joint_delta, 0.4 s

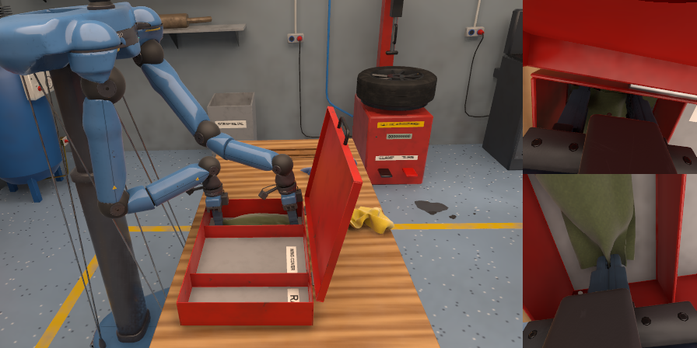R joints -30 -13 116 -1 -101 30, 328 -77 28, 5 0 -100, 0 -100 0, 4. L joints -31 36 50 -5 -77 31, 599 -71 27, 17 -1 -98, 0 -100 1, 46. Torso joints 762. Base. Camera 547 -1281 834, -4 89 -45, 100 3 -4

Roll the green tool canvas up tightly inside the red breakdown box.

R500501499500499500499 L500501492499506501499 B500500500
